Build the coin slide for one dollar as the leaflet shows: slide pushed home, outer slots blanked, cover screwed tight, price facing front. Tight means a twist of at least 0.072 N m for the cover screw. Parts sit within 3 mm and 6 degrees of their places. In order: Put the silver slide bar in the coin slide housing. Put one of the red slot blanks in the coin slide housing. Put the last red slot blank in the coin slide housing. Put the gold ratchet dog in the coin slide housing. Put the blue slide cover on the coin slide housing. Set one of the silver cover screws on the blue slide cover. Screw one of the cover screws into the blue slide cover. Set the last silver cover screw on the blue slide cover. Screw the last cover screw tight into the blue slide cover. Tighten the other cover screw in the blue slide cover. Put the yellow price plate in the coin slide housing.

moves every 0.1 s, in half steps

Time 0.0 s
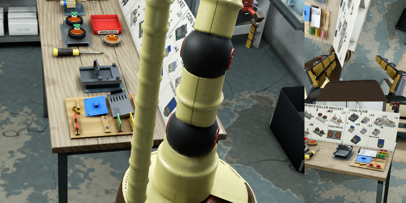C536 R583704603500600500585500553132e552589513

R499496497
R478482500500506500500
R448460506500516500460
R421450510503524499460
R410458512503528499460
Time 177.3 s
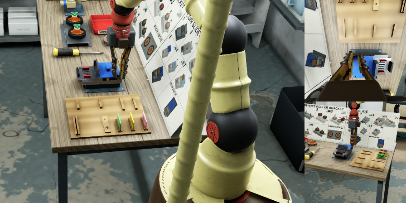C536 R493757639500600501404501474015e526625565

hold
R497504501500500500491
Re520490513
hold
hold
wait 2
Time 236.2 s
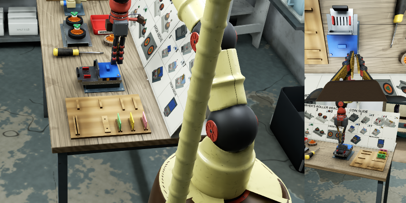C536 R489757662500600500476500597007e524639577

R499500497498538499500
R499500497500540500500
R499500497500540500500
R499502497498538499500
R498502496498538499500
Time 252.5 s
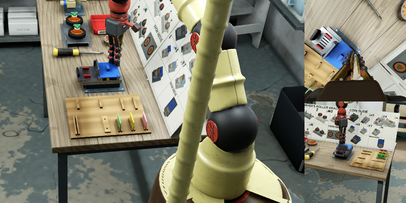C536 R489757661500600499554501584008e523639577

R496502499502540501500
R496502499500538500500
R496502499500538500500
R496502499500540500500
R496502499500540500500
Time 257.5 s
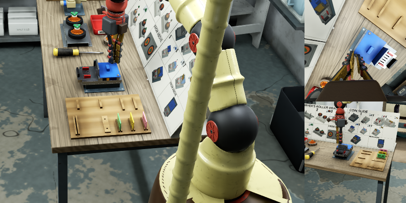C536 R487757663500600501430500428007e522641578

R496502502500524500500
hold
hold
hold
R494502501498498499506
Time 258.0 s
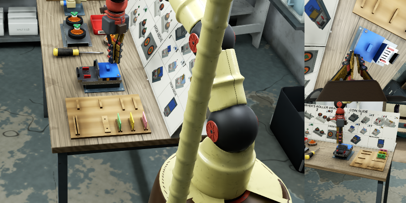C536 R487757663500600501423501436007e522641578

hold
hold
hold
R497504501
R500506500500500500500
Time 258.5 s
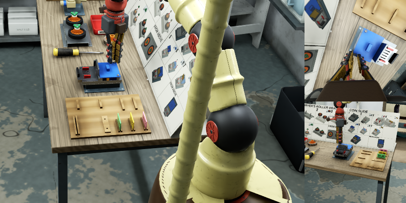C536 R487757663500600500423500436014e522641578

R497504501500500500504
R497500501
R497500501500500500511
R497502501
hold
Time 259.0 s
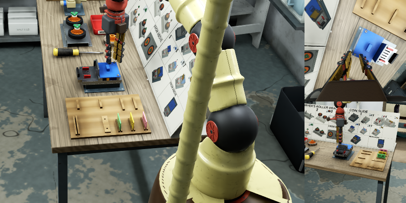C536 R487756663500600500423500436028e522641578

hold
R497504501500476500500
R497502501500434500500
R497502501500402500500
R496502502500390500500
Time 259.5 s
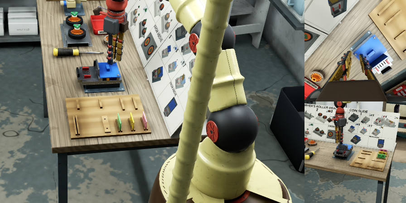C536 R487756663500600501463500407028e522640578

R496504502500388500500
R497504501501388498500
R497504501501390498500
R497504501500390500500
R497504501498390499500
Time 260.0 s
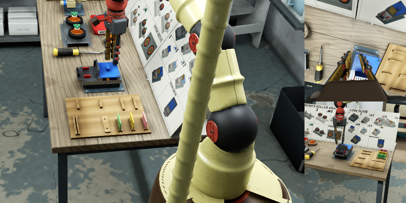C536 R487756663499600501558501418028e522640578

R497504501498388499500
R496504502500388500500
R497504501500388500500
R498504499500390500500
R497504501500390500500
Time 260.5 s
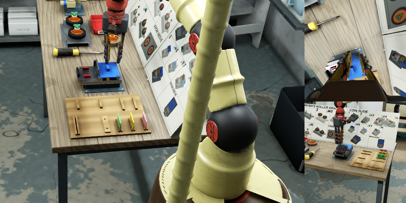C536 R487756663499600500600501504028e522640578

R497504501500390500500
R497504501501388498500
R497504501501388498500
R497504501500388500500
R496504502500390500500
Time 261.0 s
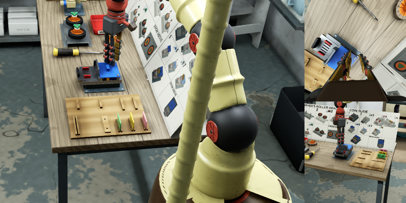C536 R486756663499600500551501586028e522640578

R496502502500390500500
R497502501501390498500
R497504501501388498500
R497506501500388500500
R496504502498388499500
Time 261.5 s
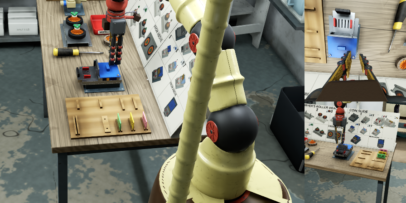C536 R486756663500600500456500590028e522641578

R497504501500390500500
R496504499500390500500
R497504501500390500500
R496502502501388498500
R497504501500404500487
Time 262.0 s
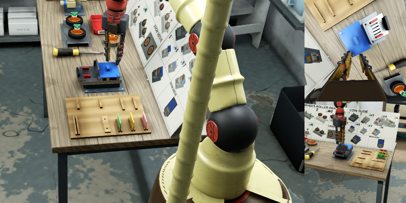C536 R486756663500600500401500512028e522641578

R498506499500432500500
R502506501500454500500
R501506503500460500500
R499506504500470500500
hold
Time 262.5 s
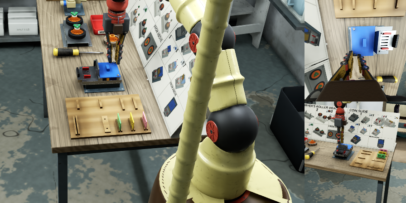C536 R487757663500600500403500475015e522641578

R497504501500496500500
hold
hold
hold
R497506501
R499506502498500499491
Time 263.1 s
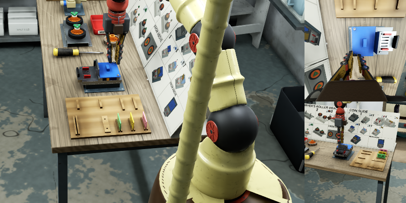C536 R487757663500600500403500474015e522641578

R499506502
hold
hold
hold
hold
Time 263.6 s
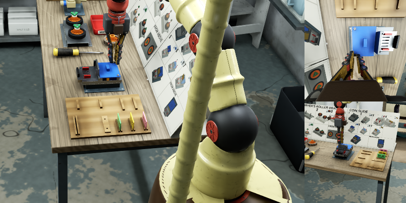C536 R487757663500600500403500474008e522641579

hold
hold
hold
hold
R497504501501516498500
R497504501501532498500
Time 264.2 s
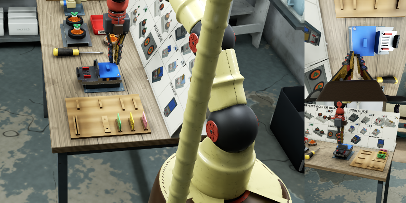C536 R487757663500600500402500478008e522641578

R499502502500540500500
R499502502500540500500
R499502502500540500500
R499502502500538500500
R499504502500538500500
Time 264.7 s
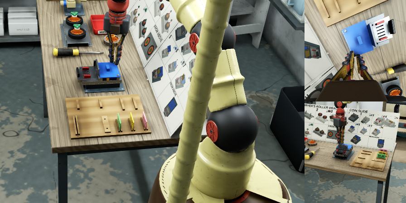C536 R488757663500600500401500513008e523641578

R499504502500540500500
R499504502500540500500
R499504502498538499500
R499504502498538499500
R497504501500540500500
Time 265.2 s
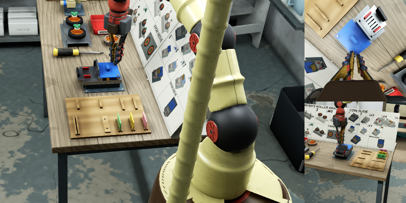C536 R488757663500600499411501546008e523641579

R497504501500540500500
R498504499500538500500
R498504499501538498500
R498504499501540498500
R497504501500540500500
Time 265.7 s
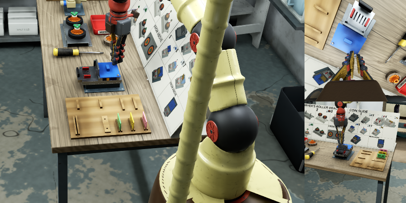C536 R489757663501600500433500574008e523640578

R497504501500538500500
R497504501500538500500
R497504501500538500500
R497504501500540500500
R497504501500540500500
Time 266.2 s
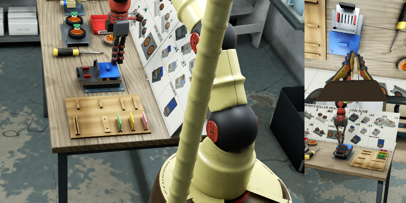C536 R489757662500600500463500593008e523640578

R497504501500538500500
R497504501500538500500
R497504501500540500500
R497504501500540500500
R497502501500538500500
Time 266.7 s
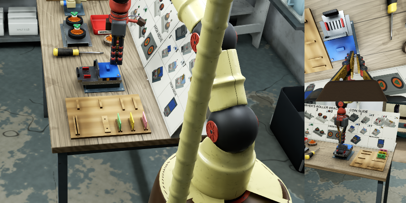C536 R489757662500600500498500600008e524639578

R497502501500538500500
R497502501500540500500
R497504501500540500500
R497504501500538500500
R497504501500538500500
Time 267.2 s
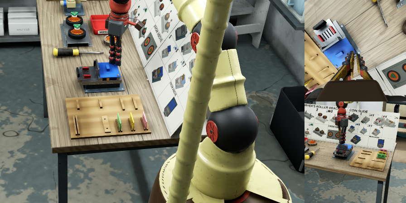C536 R489757661499600499532501595008e524639577

R497504501501540498500
R497504501501540498500
R497504501500538500500
R496504502500538500500
R496504502500540500500
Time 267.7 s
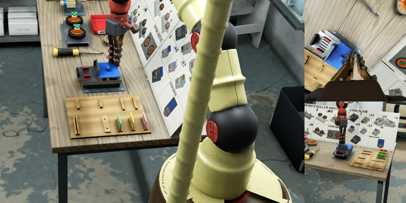C536 R489757661499600500563501578008e524639577

R496504502500540500500
R494504501500540500500
R494504501500538500500
R494504501500538500500
R494502501500536500500
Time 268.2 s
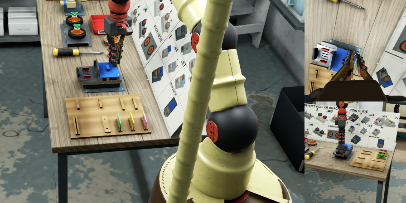C536 R489757660499600500586501551008e523639577

R496502502500524500500
hold
hold
R497504501501514498500
R496504499501530498500
